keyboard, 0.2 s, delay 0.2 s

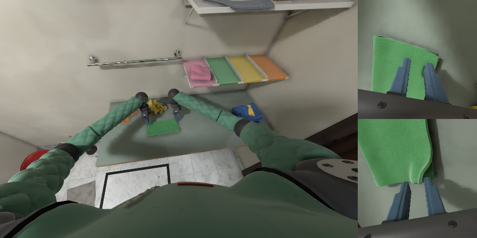R -22 792 562, 5 95 -30, -18 31 94, 22. L -247 790 522, 5 94 -33, -16 34 93, 22. Base. Head -9 54. Camera 1603, 0 82 57, 100 0 0

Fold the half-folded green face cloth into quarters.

R> r3 i3 q5 j2 L> a6 r10 w2 i2 q5 j1
